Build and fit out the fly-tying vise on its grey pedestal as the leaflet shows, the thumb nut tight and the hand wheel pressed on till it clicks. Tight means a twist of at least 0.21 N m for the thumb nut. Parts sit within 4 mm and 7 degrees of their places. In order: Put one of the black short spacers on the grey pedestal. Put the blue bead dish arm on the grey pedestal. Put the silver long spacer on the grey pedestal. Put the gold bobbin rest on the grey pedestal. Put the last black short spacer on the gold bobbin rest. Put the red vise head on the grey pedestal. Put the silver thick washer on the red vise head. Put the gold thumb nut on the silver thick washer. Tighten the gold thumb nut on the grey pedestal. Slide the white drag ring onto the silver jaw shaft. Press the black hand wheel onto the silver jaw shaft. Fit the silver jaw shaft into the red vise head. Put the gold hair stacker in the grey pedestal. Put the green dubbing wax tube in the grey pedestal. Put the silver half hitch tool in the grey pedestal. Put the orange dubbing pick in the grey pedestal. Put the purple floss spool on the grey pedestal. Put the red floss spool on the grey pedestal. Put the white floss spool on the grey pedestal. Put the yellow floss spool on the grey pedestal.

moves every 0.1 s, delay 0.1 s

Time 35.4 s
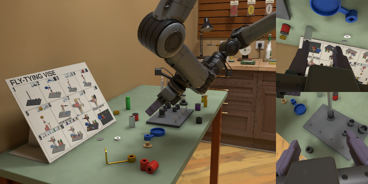C514 R564565546428565473465500594094e653488512 L511584501434572522467500405048e516507423

L496505492499484501500e505500522
L497505491499484501500
L496505492500484501500e503498519
L498506491500483500500
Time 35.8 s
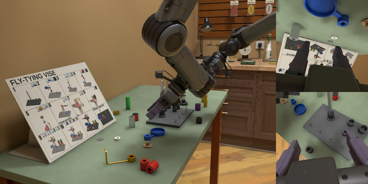C514 R564565546428564473465500594094e653488512 L509586498430571506491499400048e519507433

L498505491500483501500
L500505492500484501500
L499505492499484500500
L499505491499484500500
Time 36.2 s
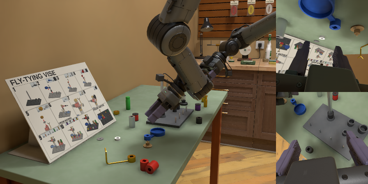C514 R564565546428565473465500594094e653488512 L509588494430570488517500401048e522508439

L499505492500484501500e509502505
L499505492500485501500
L499505492500486500500e507502501
L501504494500488500500
